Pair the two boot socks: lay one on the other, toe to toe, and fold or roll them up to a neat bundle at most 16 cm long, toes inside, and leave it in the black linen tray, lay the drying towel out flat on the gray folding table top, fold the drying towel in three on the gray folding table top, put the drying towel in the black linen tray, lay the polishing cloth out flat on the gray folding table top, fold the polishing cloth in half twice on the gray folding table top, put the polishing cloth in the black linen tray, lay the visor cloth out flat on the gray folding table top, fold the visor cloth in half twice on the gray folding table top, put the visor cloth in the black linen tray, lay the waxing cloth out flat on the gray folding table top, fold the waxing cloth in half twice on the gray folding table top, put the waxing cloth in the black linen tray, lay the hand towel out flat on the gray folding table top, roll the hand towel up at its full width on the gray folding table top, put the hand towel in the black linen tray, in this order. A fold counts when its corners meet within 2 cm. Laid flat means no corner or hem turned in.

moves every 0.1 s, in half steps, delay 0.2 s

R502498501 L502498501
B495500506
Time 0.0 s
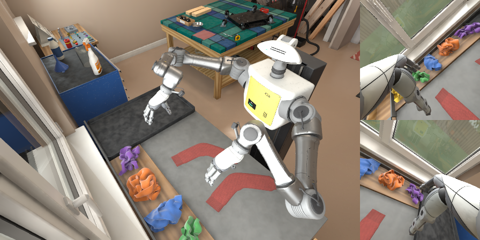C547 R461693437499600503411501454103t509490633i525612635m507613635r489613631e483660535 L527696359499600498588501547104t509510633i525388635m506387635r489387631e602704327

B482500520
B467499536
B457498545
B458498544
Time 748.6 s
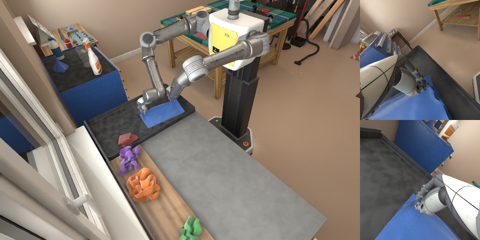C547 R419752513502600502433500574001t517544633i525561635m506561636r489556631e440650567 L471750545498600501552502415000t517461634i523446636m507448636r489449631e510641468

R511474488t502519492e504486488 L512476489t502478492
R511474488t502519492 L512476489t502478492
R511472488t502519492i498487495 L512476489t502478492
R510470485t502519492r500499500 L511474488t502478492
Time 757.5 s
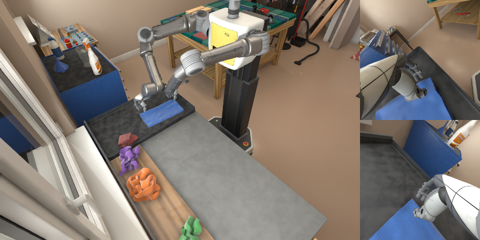C547 R416748515504600500421503561030t515528634i525574635m507574635r489574632e437645574 L470747547499600498552499415030t515472634i525426635m506426635r489426631e508637472

R507498490 L512500489
hold
hold
hold
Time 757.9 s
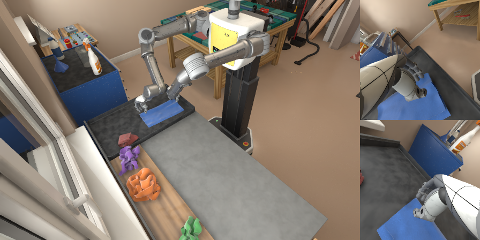C547 R418748511502600502417501556030t515528634i525574635m507574635r489574632e438645570 L474747542498600501552502415030t515472634i525426635m506426635r489426631e511637466

hold
R502490501499494502500 L503498500t500502500i500498500m500498500r500498500
R502484504499486502500 L504500498t499506500i500495500m500494500r500494500
R503478507500476500500 L505504496t499509500i500492500m500491500r500491500
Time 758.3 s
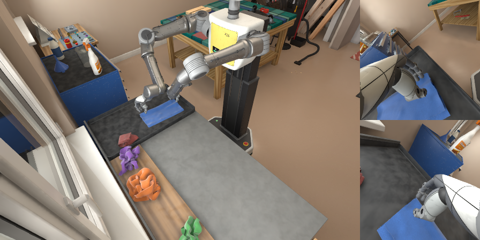C547 R418748511502600502417501556030t515528634i525574635m507574635r489574632e438645570 L474747542498600500552501415030t515472634i525426635m506426635r489426631e511637466

R504476508500470500500 L507504497502498501500t498510500i500490500m500490500r500490500
R506474509500468500500e490472525 L506504499t498510500i500490500m500490500r500490500
R506474512500468500500 L506506499m500494500
R506474512500468500500 L507508497
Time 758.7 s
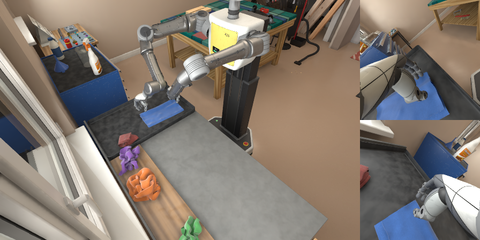C547 R418744512501600502409500542030t515528634i525574635m507574635r489574632e436641574 L474748542498600501553502415046t513480634i525418635m506418635r489417631e511638466

R506474512500466500500 L507508497
R505472513500466500500 L506508499
R507474515500468500500e492472539 L504508501502500501500
R508476516498468499500 L503510500
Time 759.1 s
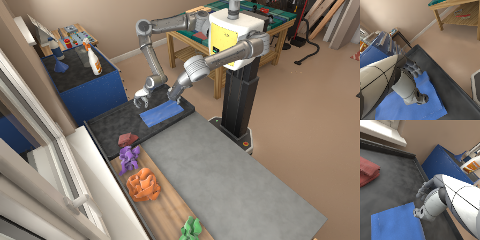C547 R419739514501600503402500519030t515528634i525574635m507574635r489574632e434635581 L475750541498600501553502415059t512487634i525412635m506412635r489411631e511640465

R510474514498468499500 L502510497
R510474517501468498500 L503510500500498500500
R510474517500468500500 L503506500
R511474520500466500500e499476543 L503508500
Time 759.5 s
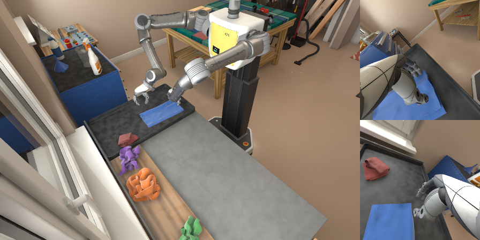C547 R420734518500600502400500494030t515528634i525574635m507574635r489574632e433629590 L475753541497600502553503415059t512487634i525412635m507412635r489411631e512643464

R511476522500466500500 L503510500
R512476521500468500500 L504512501
R514478522498468499500 L504512501
R516476523498468499500 L504512501
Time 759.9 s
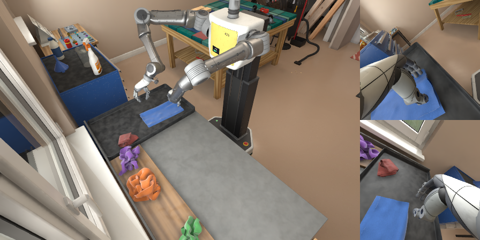C547 R422729522499600503405500470030t515528634i525574635m507574635r489574632e432624600 L474755541497600502554503416059t512487634i525412635m506412635r489411631e512645464

R516478523501468498500 L504512501
R513482519501474498500 L504510501
R511486512500482500500 L503508500
R507492507500490500500
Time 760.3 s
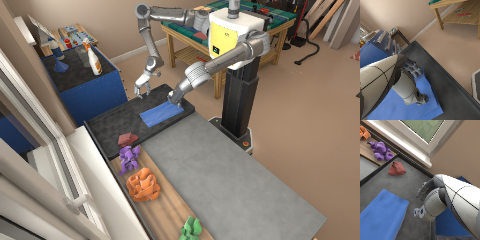C547 R424724527499600503414500448030t515528634i525574635m507574635r489574632e433620611 L475758541497600502554503416059t512487634i525412635m507412635r489411631e512648464

hold
R503498500
hold
hold
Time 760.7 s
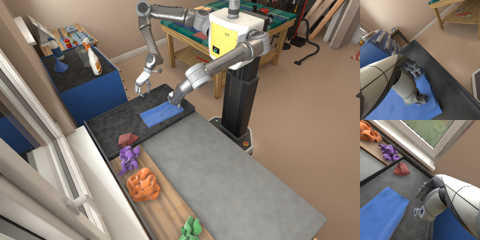C547 R425723529499600503419500441030t515528634i525574635m507574635r489574632e433619616 L475759541497600502554503416059t512487634i525412635m507412635r489411631e513650464

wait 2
L503502500
L503504500
L503504500
L504502501
